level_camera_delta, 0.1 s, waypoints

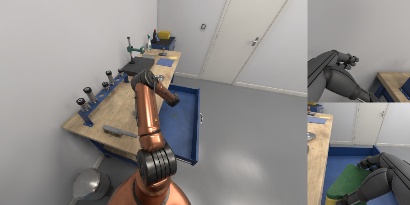R 152 621 668, -33 77 55, 80 -8 59, 78, tips 13 -8 104, 17 81 106, 3 83 105, -11 80 102. L -599 490 3, 24 34 91, 97 2 -26, 81, tips 13 10 103, 18 -89 104, 3 -89 105, -11 -90 102. Head -72 46. Camera 1620, 0 72 70, 100 0 0

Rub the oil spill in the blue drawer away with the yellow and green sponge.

R564501481500519499496t500503501i500499500m500500500r500498500 L500500500 E500499
